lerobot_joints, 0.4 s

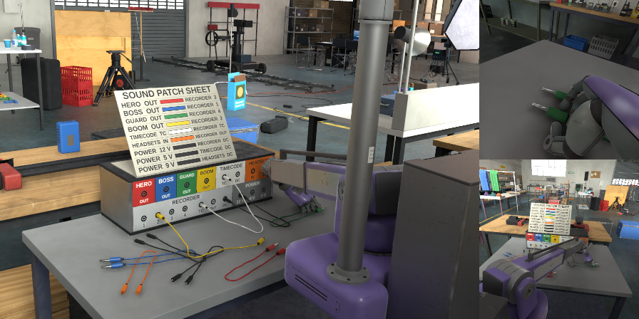R joints 17 77 323 -41 -96 158, 723 -370 -2, 14 -46 -87, -96 -29 0, 9, tips 18 28 104, 18 67 105, 6 36 87, -8 31 79, -18 32 70. Torso joints 654. Base. Camera -752 900 751, 81 -52 -28, -53 -85 4
{"j1.pos": 17.3, "j2.pos": 76.5, "j3.pos": 322.6, "j4.pos": -41.4, "j5.pos": -96.1, "j6.pos": 158.5, "grip.pos": 10, "thumb_x.pos": 17.7, "thumb_y.pos": 27.9, "thumb_z.pos": 103.9, "index_x.pos": 17.6, "index_y.pos": 67.3, "index_z.pos": 105.2, "middle_x.pos": 6.2, "middle_y.pos": 36.2, "middle_z.pos": 86.7, "ring_x.pos": -8.3, "ring_y.pos": 31.5, "ring_z.pos": 78.6, "little_x.pos": -18.1, "little_y.pos": 32.4, "little_z.pos": 70.3, "t1.pos": 654.5, "forward.pos": 0.0, "left.pos": 0.0, "turn_left.pos": 0.0}

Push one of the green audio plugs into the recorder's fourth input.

{"j1.pos": 17.3, "j2.pos": 76.6, "j3.pos": 323.1, "j4.pos": -41.4, "j5.pos": -96.1, "j6.pos": 158.5, "grip.pos": 1, "thumb_x.pos": 17.8, "thumb_y.pos": 32.9, "thumb_z.pos": 103.9, "index_x.pos": 19.1, "index_y.pos": 59.8, "index_z.pos": 103.9, "middle_x.pos": 6.1, "middle_y.pos": 36.3, "middle_z.pos": 86.9, "ring_x.pos": -8.3, "ring_y.pos": 31.4, "ring_z.pos": 78.4, "little_x.pos": -17.9, "little_y.pos": 32.9, "little_z.pos": 70.7, "t1.pos": 654.4, "forward.pos": -0.1, "left.pos": 0.0, "turn_left.pos": 0.0}
